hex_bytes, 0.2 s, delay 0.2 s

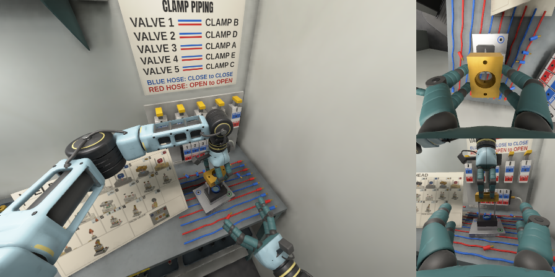R 112 459 204, -51 -7 86, 86 0 51, 112, tips 19 -66 131, 19 66 131, -19 66 131, -19 -66 131. L 31 444 348, 1 100 0, -51 0 86, 47, tips 19 31 130, 19 -32 131, -19 -32 131, -19 31 130. Base. Camera 1470, 0 62 78, 100 0 0

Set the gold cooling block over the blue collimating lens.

8008008008008008000008008008008008008008008008008008008008057F8835800800800B65800800800800800800800800800800800800800800800
